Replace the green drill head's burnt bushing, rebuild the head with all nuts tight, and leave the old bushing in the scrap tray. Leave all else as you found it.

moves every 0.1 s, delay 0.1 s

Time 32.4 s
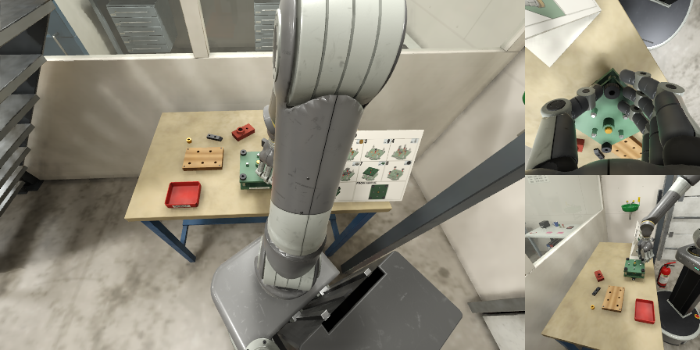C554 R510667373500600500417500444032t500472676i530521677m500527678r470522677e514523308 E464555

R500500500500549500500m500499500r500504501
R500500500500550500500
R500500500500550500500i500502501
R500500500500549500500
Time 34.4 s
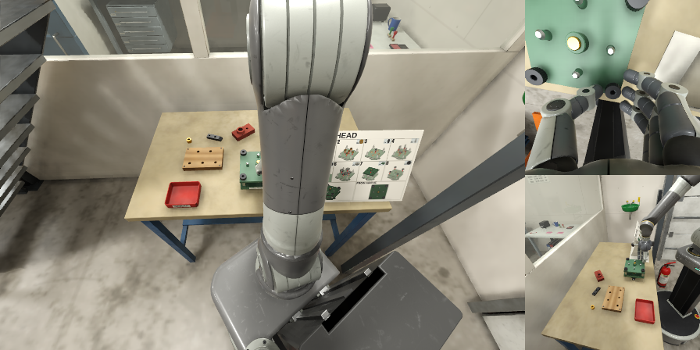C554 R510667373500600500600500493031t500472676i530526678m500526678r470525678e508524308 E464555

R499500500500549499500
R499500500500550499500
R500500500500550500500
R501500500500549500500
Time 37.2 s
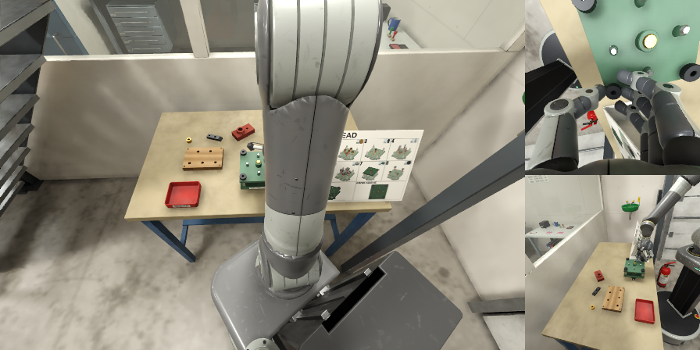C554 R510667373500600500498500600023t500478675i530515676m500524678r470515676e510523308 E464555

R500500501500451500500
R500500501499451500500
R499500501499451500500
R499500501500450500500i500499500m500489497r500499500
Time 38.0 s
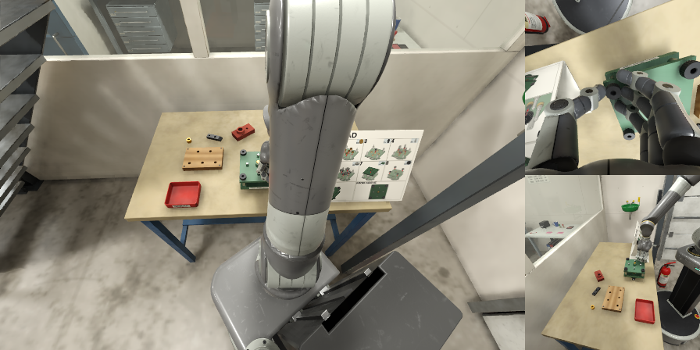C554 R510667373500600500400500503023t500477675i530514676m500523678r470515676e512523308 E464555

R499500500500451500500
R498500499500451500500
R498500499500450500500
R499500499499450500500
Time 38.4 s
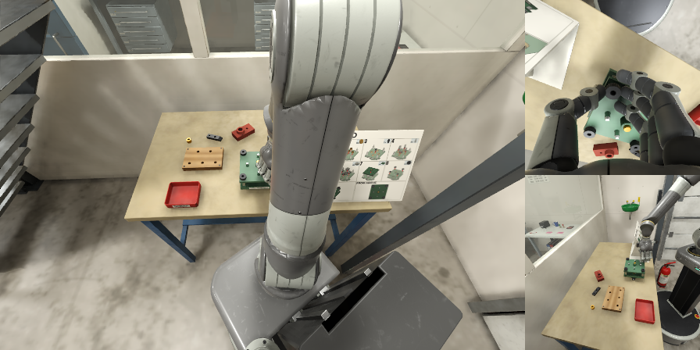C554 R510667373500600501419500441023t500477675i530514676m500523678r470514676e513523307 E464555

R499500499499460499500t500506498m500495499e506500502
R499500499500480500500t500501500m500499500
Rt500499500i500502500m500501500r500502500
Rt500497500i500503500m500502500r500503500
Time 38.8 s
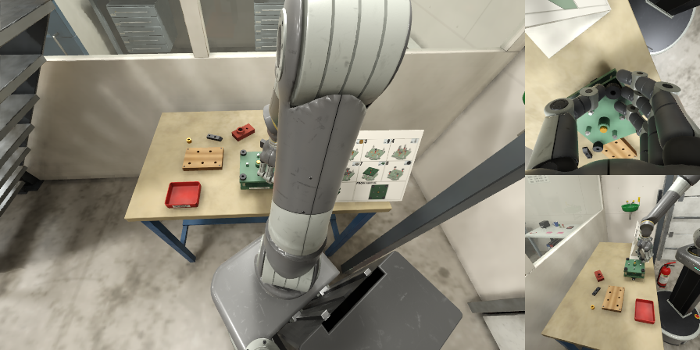C554 R510667373500600500446500416026t500475676i530515676m500524678r470515676e515523308 E464555

Rt500496499i500505500m500504499r500505500
Rm500504500
Rt500498500m500501500
R500500500500510500500i500504500r500504500
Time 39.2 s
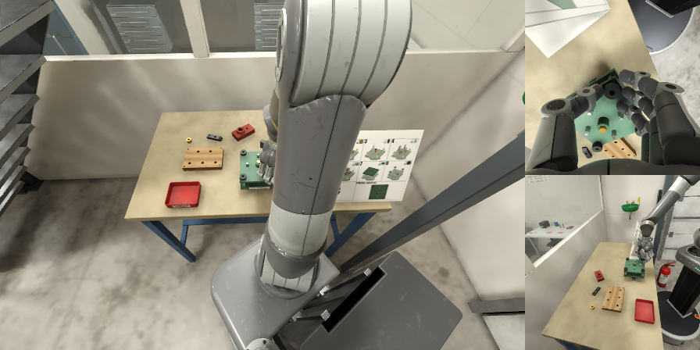C554 R510667373500600500444500417032t500472675i530519676m500527678r470519676e515523308 E464555

R500500500500530500500i500505501r500505501
R500500500500544500500i500505502r500505502
R500500500500548500500i500504501r500504501
R500500500500549500500i500503501
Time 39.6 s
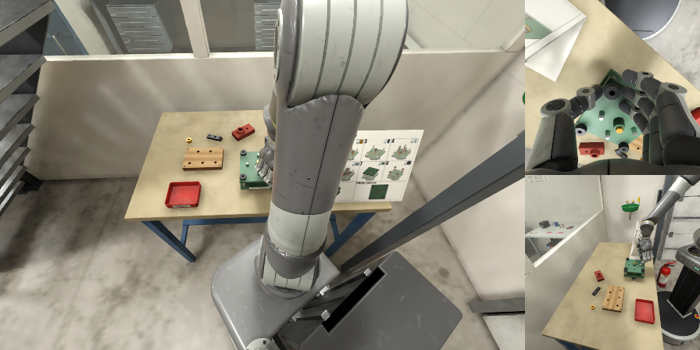C554 R510667373500600500405500468032t500472676i530525678m500527678r470525678e514523308 E464555

R500500500500550500500r500502500
R500500500500550500500
R500500500500549500500
R500500500500549500500
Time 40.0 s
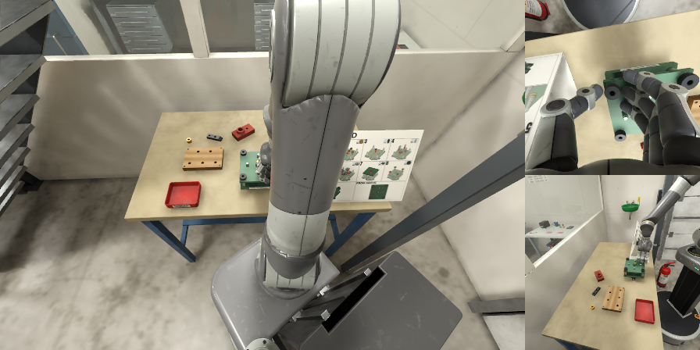C554 R510667373500600500406500534032t500472676i530526678m500527678r470526678e513523308 E464555

R500500500500549500500
R500500500500549500500
R500500500500549500500
R500500500500549500500
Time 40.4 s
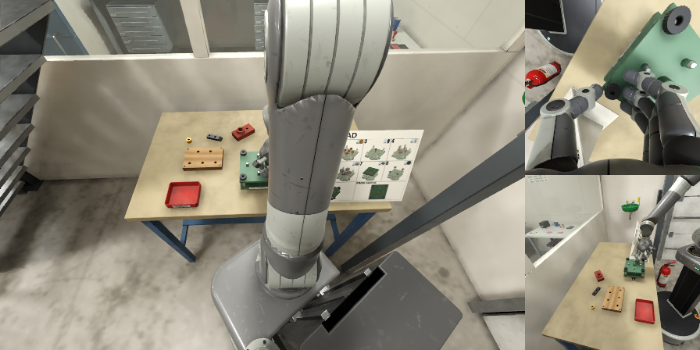C554 R510667373500600500464500593032t500472676i530526678m500527678r470526678e511523308 E464555

R500500500500549500500
R500500500500550500500
R500500500500550500500
R500500500500549500500
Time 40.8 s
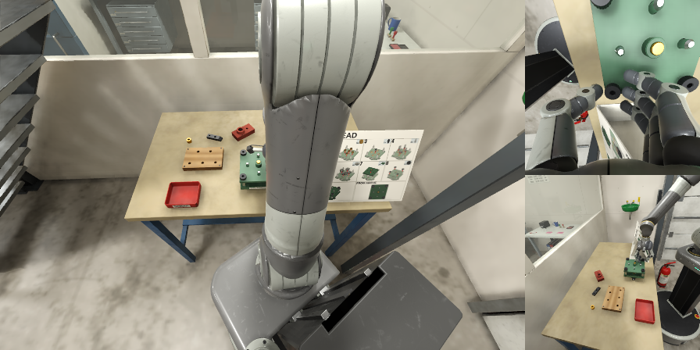C554 R510667373500600500529500596032t500472676i530526678m500526678r470526678e510523308 E464555

R500500500500549500500
R500500499500549500500
R500500499500549500500
R500500500500549500500
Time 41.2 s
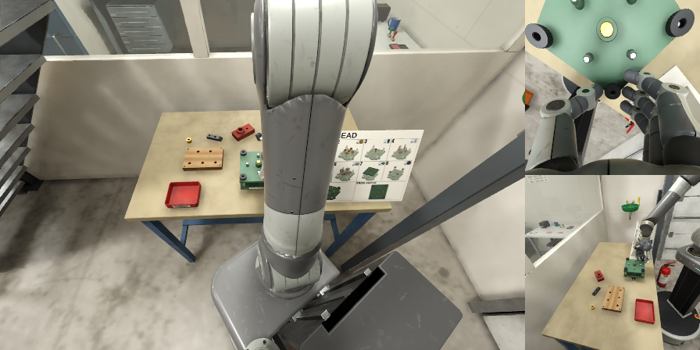C554 R510667373500600500591500541032t500472676i530526678m500526678r470526678e508524308 E464555

R500500500500550500500
R500500500500549500500
R500500500500549500500
R499500500500549499500
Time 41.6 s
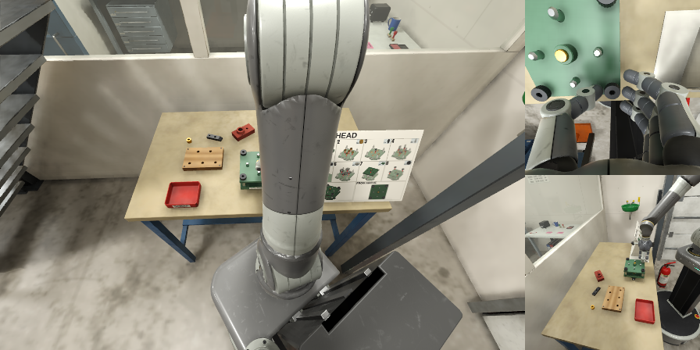C554 R510667373500600500594500466032t500472676i530526678m500526678r470526678e507524308 E464555

R499500500500549499500
R500500500501550500500
R501500500500550500500
R500499500500549500500t500502500i500498500m500497500r500499500
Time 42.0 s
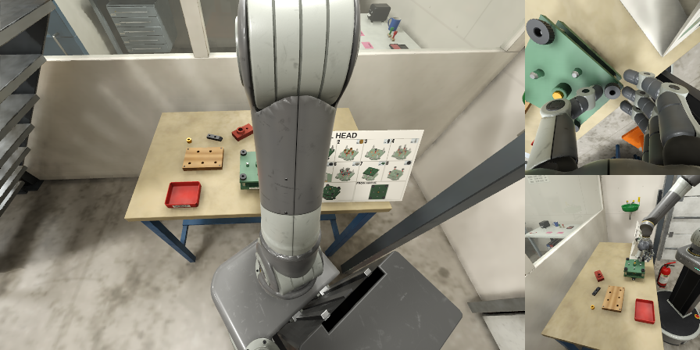C554 R510667373500600500553500415032t500472676i530526678m500526678r470526678e505524308 E464555

R500500501500549500500t500505500i500495500m500495500r500496500
R500500500500549500500m500495500
R500500500500536500500t500504500i500495500m500495500r500496500
R500500500500516500500t500501500i500499500m500499500r500501501
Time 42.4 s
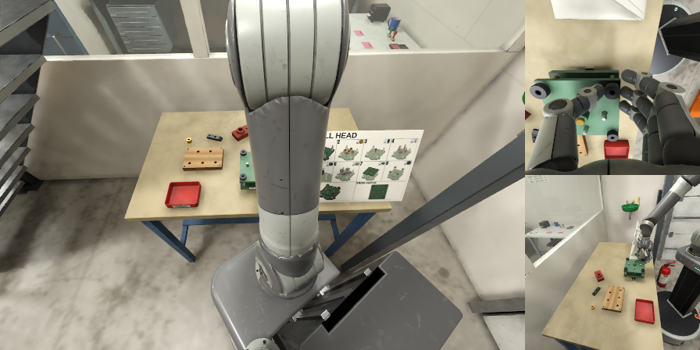C554 R510667373500600500488500401025t500475676i530521678m500523679r470522678e503524308 E464555

R500500499500490500500t500504499i500499500m500497499r500499500
R500500499500466500500t500509497i500497499m500495498r500498499
R501500500500453500500t500512496i500496498m500493497r500495498
R500500500500450500500
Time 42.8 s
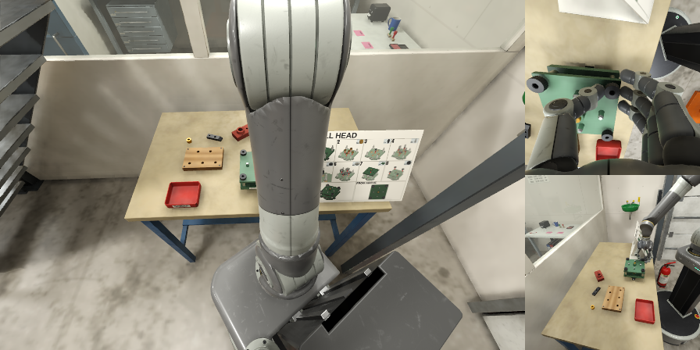C554 R510667373500600500537500407023t500476675i530518677m500523678r470520677e504524308 E464555

R500500499500450500500t500511496i500496499m500492498r500496499
R500499499500450500500
R500499499500451500500m500491498
R501500499500451500500
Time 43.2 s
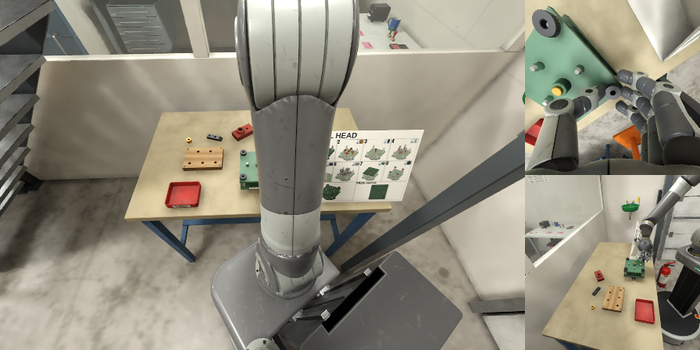C554 R510667373500600500590500457023t500477675i530515676m500523678r470517676e506524308 E464555

R501500499500450500500m500490497
R501499499500450500500
R501499499500450500500
R501500500500450500500
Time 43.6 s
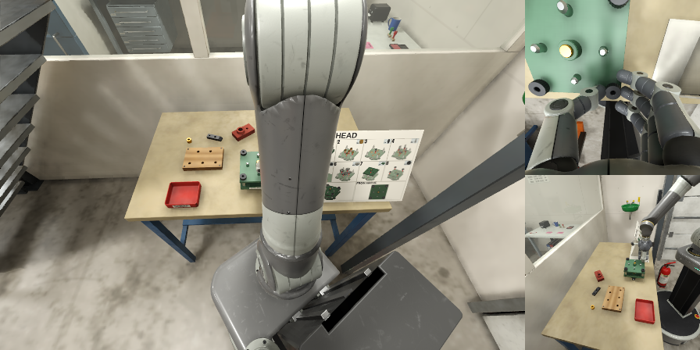C554 R510667373501600500595500532022t500477675i530515676m500523678r470517676e507524308 E464555

R501499500500451501500
R501499500500451501500
R500500500500451500500
R500499500500450500500
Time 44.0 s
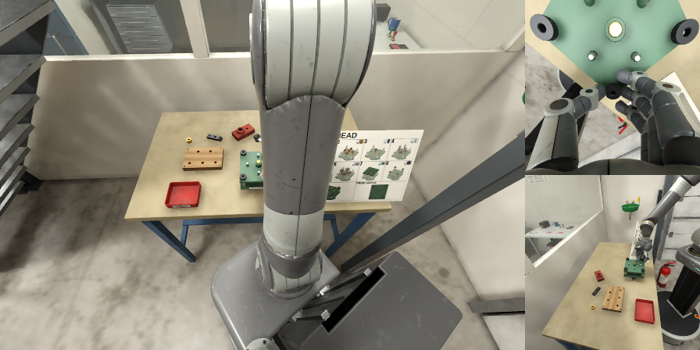C554 R510667373500600500555500584022t500477675i530515676m500523678r470517676e509523308 E464555

R500499501500450500500
R500500501500451500500
R500499501500451500500
R500499501500451500500
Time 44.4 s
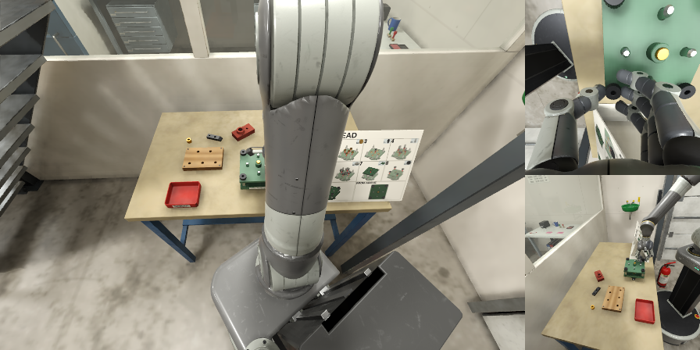C554 R510667373500600500472500596022t500477675i530515676m500523678r470517676e510523307 E464555

R500500501499451500500
R499500500499450500500
R499499500500450500500
R499499500500451500500
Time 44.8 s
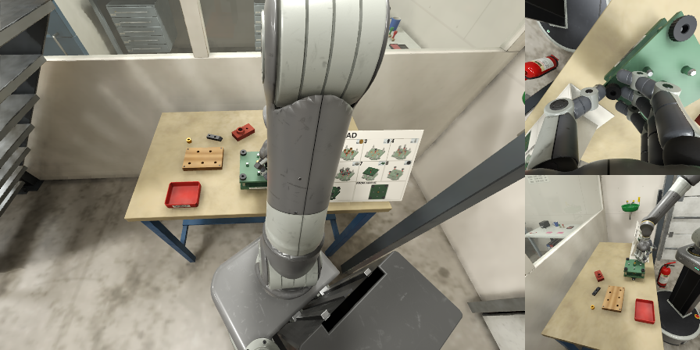C554 R510667373500600500419500558022t500477675i530515676m500523678r470517676e511523307 E464555

R499500500500451500500
R499500500500450500500e506500501
R499499500500450500500
R499499499499451500500
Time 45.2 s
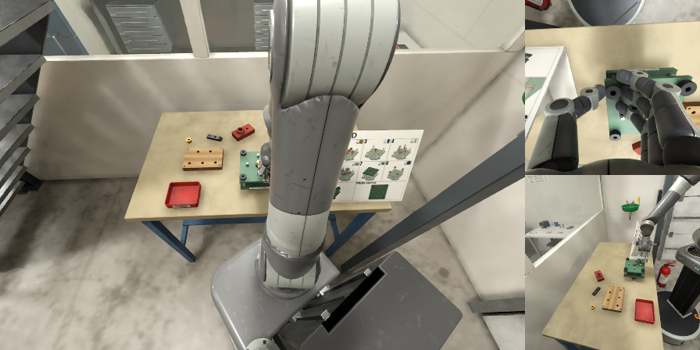C554 R510667373500600500403500477022t500477675i530515676m500523678r470517676e513523308 E464555

R499500499499451499500
R499500499500451500500
R499499499500452500500t500508498m500491498
R499499499500467500500t500503499m500496499
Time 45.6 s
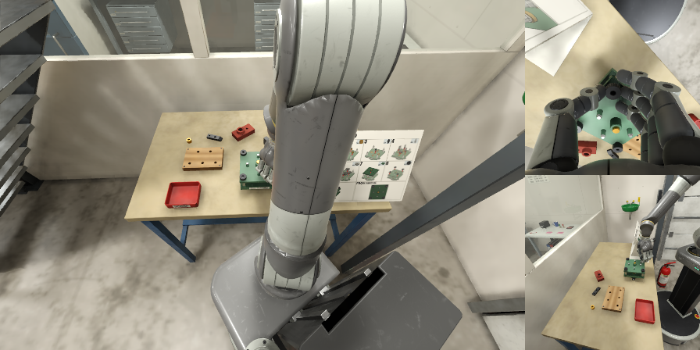C554 R510667373500600500442500418023t500477675i530515676m500523679r470517676e514523308 E464555

Rt500499500m500501500r500501500
Rt500498500i500502500m500502500r500502500
Rt500498500i500504500m500503500r500504500
R500500499t500498500i500504500m500504500r500504500
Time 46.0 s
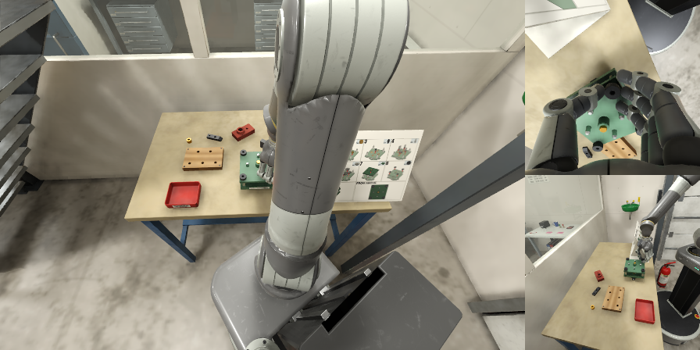C554 R510667373500600500446500416027t500474676i530516676m500525679r470518676e514523308 E464555

Rt500498499i500503500m500502500
R500500500500501500500
R500500500500517500500
R500500500500537500500i500503500r500501500
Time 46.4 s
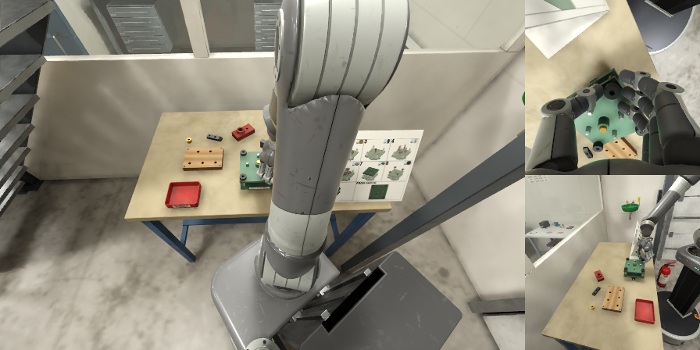C554 R510667373500600500437500422031t500473675i530519676m500527679r470521676e514523308 E464555

R500500500500547500500i500505501r500503501
R500500500500549500500t500500501i500506502r500504502
R500500500500549500500
R500500500500549500500t500499501i500503501
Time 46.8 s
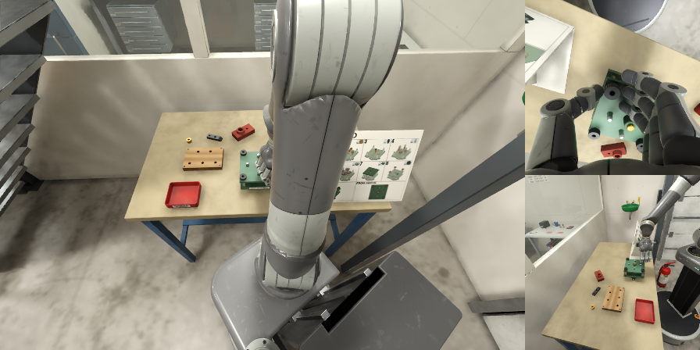C554 R510667373500600500401500485031t500472675i530524678m500527679r470525678e513523308 E464555

R500500500500549500500m500499499r500501500
R500500500500549500500r500501500
R500500500500550500500
R500500500500550500500
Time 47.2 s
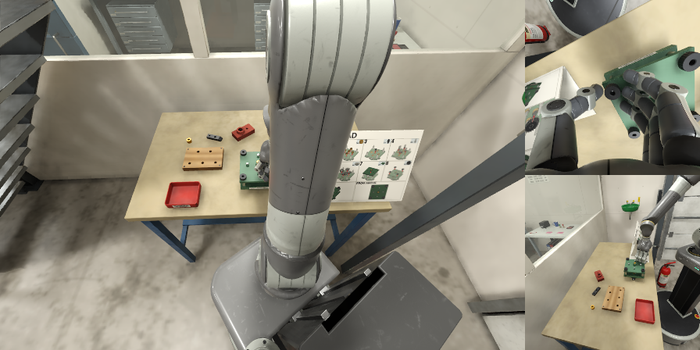C554 R510667373500600500418500558031t500472676i530526678m500526678r470526678e512523308 E464555

R500500500500549500500
R500500500500549500500
R500499500500549500500
R500499500500549500500
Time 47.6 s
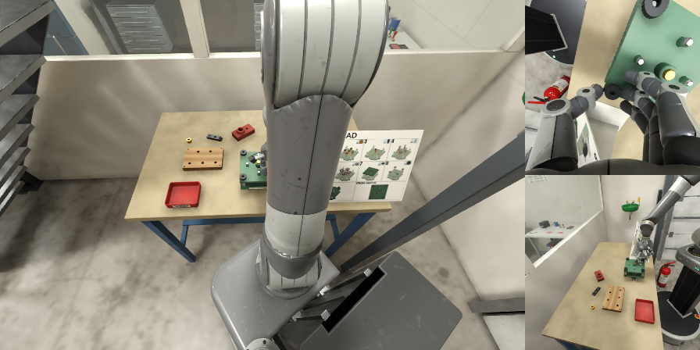C554 R510667373500600500490500599031t500472676i530526678m500526678r470526678e510523308 E464555

R500500500500549500500
R499500500500549500500
R500500500500549500500
R500500500500549500500
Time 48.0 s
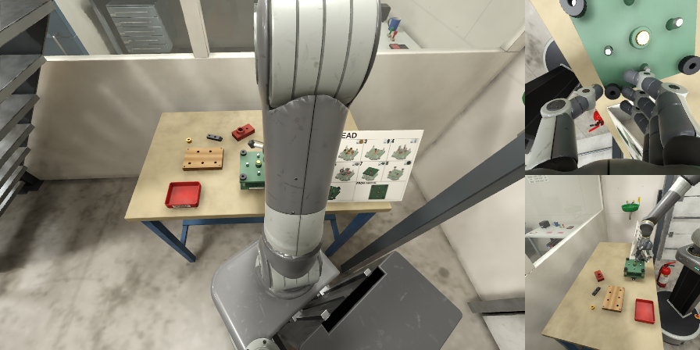C554 R510667373500600500561500579031t500472676i530526678m500526678r470526678e509523308 E464555

R500500500500550500500
R500500500500550500500
R500500499500549500500
R500500499500549500500
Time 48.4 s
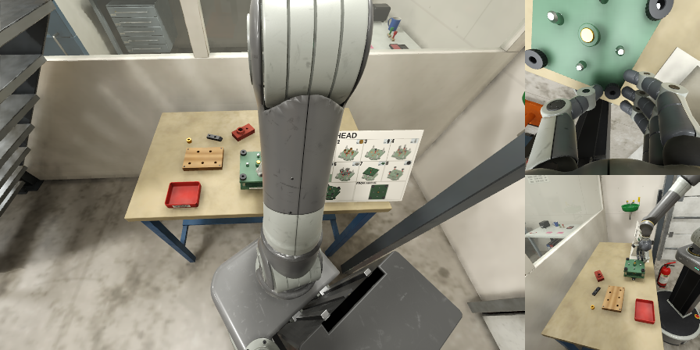C554 R510667373500600499597500524031t500472676i530526678m500526678r470526678e508524308 E464555

R500500500500549500500
R500500501500549499500
R500500501500549499500e500500499
R500500500501549500500
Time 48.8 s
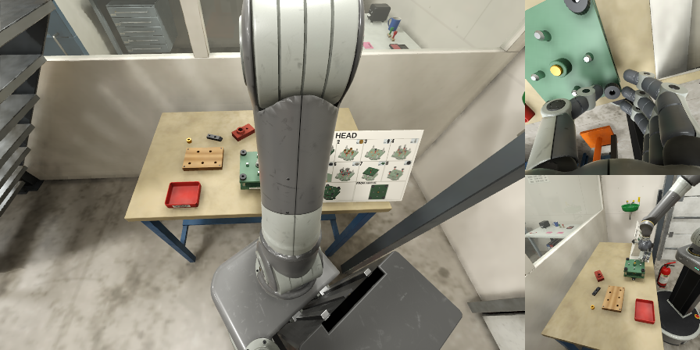C554 R510667373500600500587500451031t500472676i530526678m500526678r470526678e507524308 E464555

R500500499501550500500
R499500499500550500500
R500500500500549500500t500505500i500495500m500496500r500495500
R501500501500549500500
